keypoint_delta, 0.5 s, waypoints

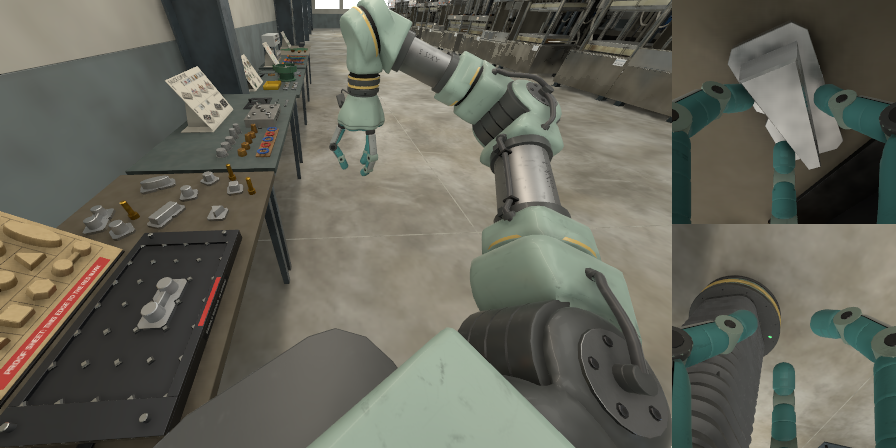R 52 261 483, 0 100 0, 100 0 -7, 43, tips 0 -30 147, 26 15 147, -26 15 147. L -781 488 -57, 0 100 0, -93 0 38, 48, tips 0 32 147, 28 -16 146, -28 -16 146. Base. Camera 493, 0 69 73, 100 0 0

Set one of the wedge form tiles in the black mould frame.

R500500501496500498504500497t500500500i500500501m500500501 L500502500521500491479500509t500488500i490505500m510506500 B500500500
